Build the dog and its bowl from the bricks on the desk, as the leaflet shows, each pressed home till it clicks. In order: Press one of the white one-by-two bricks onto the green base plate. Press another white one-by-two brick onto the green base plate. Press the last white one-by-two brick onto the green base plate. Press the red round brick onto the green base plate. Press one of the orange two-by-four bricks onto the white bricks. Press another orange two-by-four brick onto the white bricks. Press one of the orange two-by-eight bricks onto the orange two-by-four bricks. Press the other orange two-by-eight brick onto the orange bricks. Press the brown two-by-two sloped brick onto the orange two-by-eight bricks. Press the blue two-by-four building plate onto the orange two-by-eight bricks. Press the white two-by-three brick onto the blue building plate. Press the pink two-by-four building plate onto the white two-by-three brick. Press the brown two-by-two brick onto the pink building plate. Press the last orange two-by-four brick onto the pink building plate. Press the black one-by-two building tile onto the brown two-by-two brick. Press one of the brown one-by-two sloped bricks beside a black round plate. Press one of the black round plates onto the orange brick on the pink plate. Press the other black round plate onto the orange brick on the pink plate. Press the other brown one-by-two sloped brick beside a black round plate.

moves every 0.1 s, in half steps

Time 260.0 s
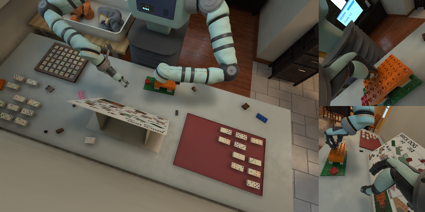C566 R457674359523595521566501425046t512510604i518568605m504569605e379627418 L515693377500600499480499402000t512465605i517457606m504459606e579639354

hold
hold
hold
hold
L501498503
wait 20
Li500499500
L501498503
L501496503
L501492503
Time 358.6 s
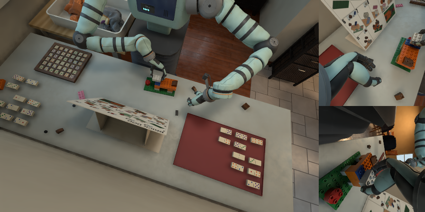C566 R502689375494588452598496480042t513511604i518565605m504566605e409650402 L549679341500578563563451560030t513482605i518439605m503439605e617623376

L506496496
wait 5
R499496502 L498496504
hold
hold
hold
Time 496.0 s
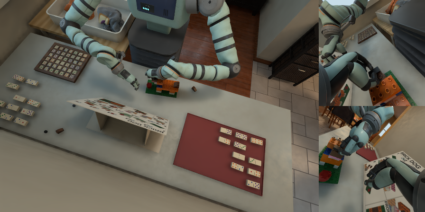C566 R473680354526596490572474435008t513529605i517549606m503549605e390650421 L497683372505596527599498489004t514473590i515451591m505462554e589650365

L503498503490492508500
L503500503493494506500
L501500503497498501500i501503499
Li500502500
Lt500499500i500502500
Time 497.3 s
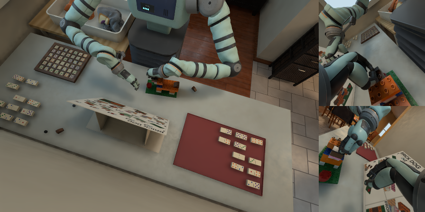C566 R473680354526596490572474435008t513529605i517549606m503549605e390650421 L497683372501598522600501493000t515469590i516457590m505463555e591651368

Lt500498499
Lt500497499i500502500
Lt500498499i500501500
Lt501500500i499497501m500500502
Lt500503500i499493501m500502504
Lt500504501i499492502m500500506
Li499493501
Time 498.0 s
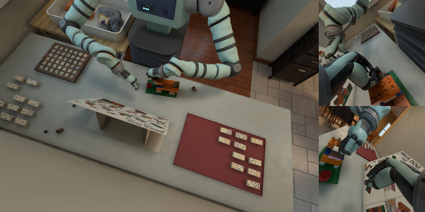C566 R473680354526596490572474435008t513529605i517549606m503549605e390650421 L497683372501598522600501493000t515471590i515451591m505465560e591651368

hold
L501496503i500499500
hold
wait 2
L499496502
L499494502
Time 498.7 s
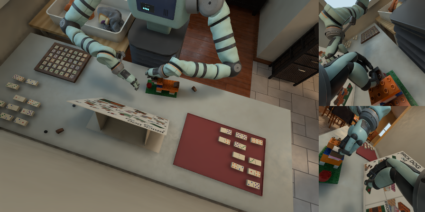C566 R473680354526596490572474435008t513529605i517549606m503549605e390650421 L497683372501598522600501493005t514473591i515448592m505464562e591651368

hold
hold
L502496501
L500490500
L499484502500504500500
L497482501500512500500
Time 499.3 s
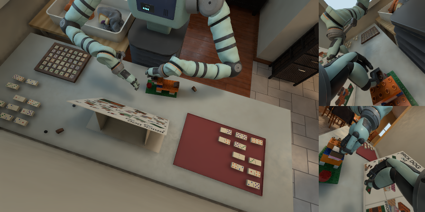C566 R473680354526596490572474435008t513529605i517549606m503549605e390650421 L497681372501598522600501492005t514473591i515448592m505464562e591650367

L498480499500518500500
L499482502500524500500
L499484502500530500500
L499486502500532500500
L499486502500530500500
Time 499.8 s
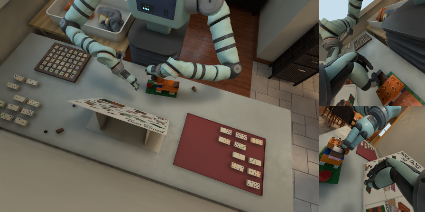C566 R473680354526596490572474435008t513529605i517549606m503549605e390650421 L496677371506598521595501468005t514473591i515448592m505464562e586645361

L499486502500530500500
L499486502500530500500
L499488502500530500500
L499492502499532502500
L500494504499530502500
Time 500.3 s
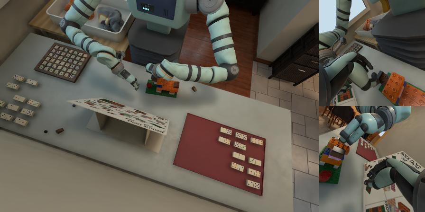C566 R473680354526596490572474435008t513529605i517549606m503549605e390650421 L496675371511598518582502442005t514473591i515448592m505464562e580642356

L500496504498530504500
L499498502498530504500e477504494
L501498503498530504500
L500500504497530503500
L500500504497530503500
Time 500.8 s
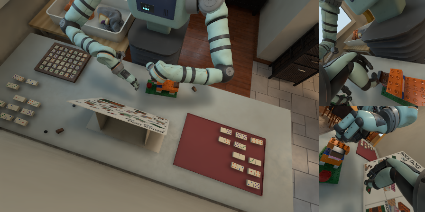C566 R473680354526596490572474435008t513529605i517549606m503549605e390650421 L496675371512598513562503421005t514473591i515448592m505464562e574642354

L501498503498530504500
L501498503498530504500
L501498503498530504500
L500498504498530505500
L500498504496530505500
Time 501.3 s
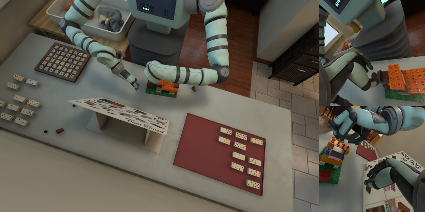C566 R473680354526596490572474435008t513529605i517549606m503549605e390650421 L496675372511599508536503407005t514473591i515448592m505464562e568640352

L501498503497530503500
L501500503498530504500
L501500503498530504500
L501498503497530503500
L501498503497530503500
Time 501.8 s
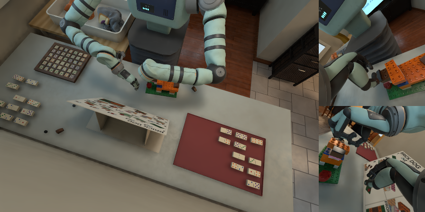C566 R473680354526596490572474435008t513529605i517549606m503549605e390650421 L496675372509600502508502400005t514473591i515448592m505464562e563638350

L500498504498530504500
L499498502498526504500
L501498503498518504500e487502500
L501498503499512502500
hold
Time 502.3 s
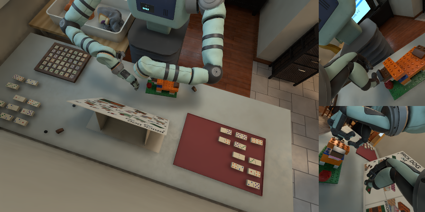C566 R473680354526596490572474435008t513529605i517549606m503549605e390650421 L496676372507600500487501401005t514473591i515448592m505464562e559637349

hold
hold
Lt501502503i499496505
Lt500512511i497485512
Lt499526514i497472513
Lt499530509i499472506
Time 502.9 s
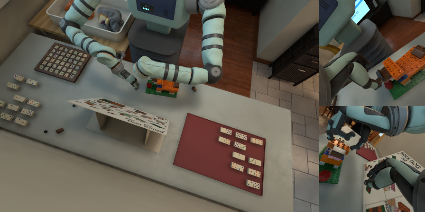C566 R473680354526596490572474435008t513529605i517549606m503549605e390650421 L496676372507600500486501401034t514491604i512425606m505464562e558637349

Lt499525502i501479499
Lt499514499
Lt499507498
Lt499503499
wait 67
Lt500494501i500505501
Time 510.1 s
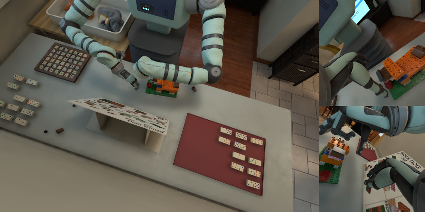C566 R473680354526596490572474435008t513529605i517549606m503549605e390650421 L496676372507600500486501401061t513511603i513411604m505464562e558637349

L501498503t500488502i500513502
L501500503t500484501i500517501
L501502503t500487500i500514500
L502502501t500490500i500511500
L502504501i500505500
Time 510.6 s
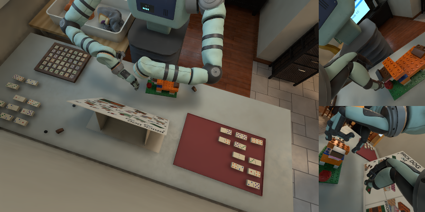C566 R473680354526596490572474435008t513529605i517549606m503549605e390650421 L496677372507600500486501401033t513493605i513431605m505464562e558637349

L501510503t500496500
L500514504498502499500t500493500i500505500m500500499
L500516504t500497500i500501500m500500501
L501514503t500497500i500505500m500499500
L501510503499500502500t500501500i500499500m500500501
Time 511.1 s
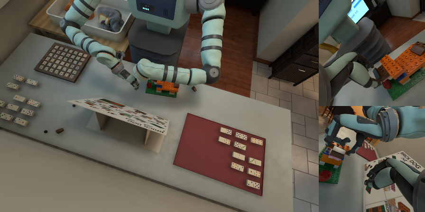C566 R473680354526596490572474435008t513529605i517549606m503549605e390650421 L496681372507600499485500401025t513487605i513436605m505463562e558640350

L499506502
hold
hold
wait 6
Lt500495500i500505500
hold
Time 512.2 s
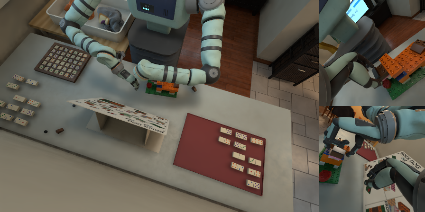C566 R473680354526596490572474435008t513529605i517549606m503549605e390650421 L496682372507600499485500401025t513487605i513436605m505464563e558641351

Lt500495500i500505500
Lt500495500i500505500
Lt500495500i500505500
Lt500499500i499500500
Lt500495499i500505499m500500499
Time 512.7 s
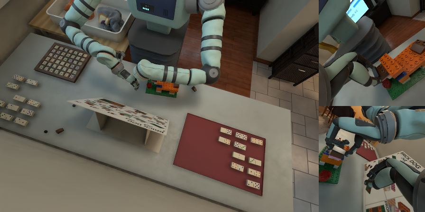C566 R473680354526596490572474435008t513529605i517549606m503549605e390650421 L496682372507600499485500401018t513482605i513441606m505464563e558641351

Lt501489497i501510497m500500497
Lt501486496i502514496
Lm500500497
Lt501486497m500500497
hold
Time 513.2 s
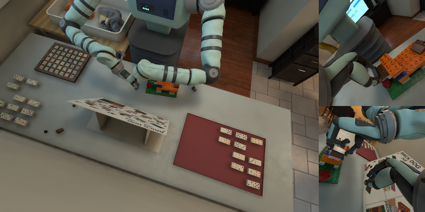C566 R473680354526596490572474435008t513529605i517549606m503549605e390650421 L496682372507600499485500401016t513481604i513442605m505463559e558641351

Lm500500497
hold
hold
Lm500500498
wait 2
Lm500499498
hold
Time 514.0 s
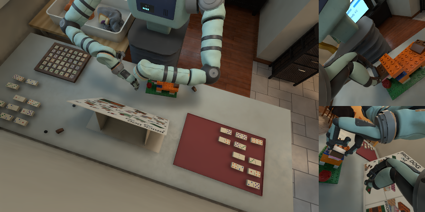C566 R473680354526596490572474435008t513529605i517549606m503549605e390650421 L496682372507600499485500401016t513481604i513442605m505463554e558641351

L502498501501500503500
L504496502502500505500
L505494502501500512500
L505494502502500519500
L506494501504498526500
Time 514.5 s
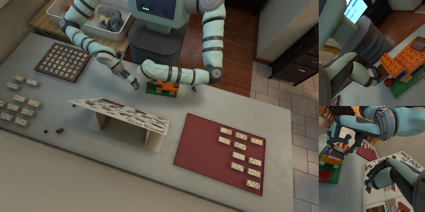C566 R473680354526596490572474435008t513529605i517549606m503549605e390650421 L496681372498600500485500401016t513481604i513442605m505462553e562643352

L509494500505498528500e541538530
L509498500504498530500
L506500501505498528500
L505500502503500523500
L504500502501500516500
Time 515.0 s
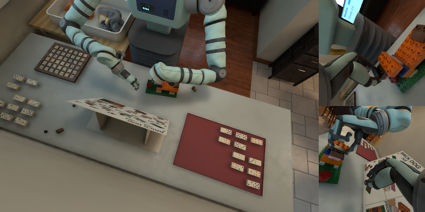C566 R473680354526596490572474435008t513529605i517549606m503549605e390650421 L497681372470595504487500401016t513481604i513442605m505462553e572653361

L504498502501500512500
hold
hold
hold
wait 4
L499498502501498498500
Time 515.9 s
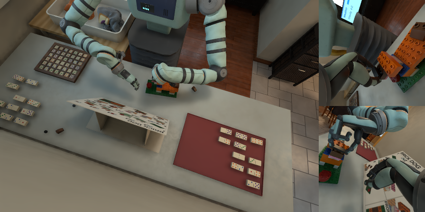C566 R473680354526596490572474435008t513529605i517549606m503549605e390650421 L497681372467594505487500401016t513481604i513442605m505462553e574654363

L497498501
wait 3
L501498503
hold
L499500502
hold
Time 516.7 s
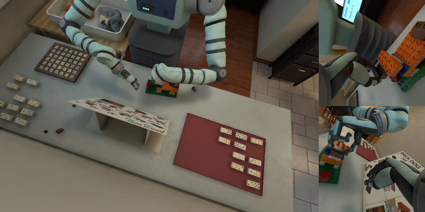C566 R473680354526596490572474435008t513529605i517549606m503549605e390650421 L497681372468594505488501401016t513481604i513442605m505462553e573654363

L502500501
hold
hold
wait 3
L502500501
hold
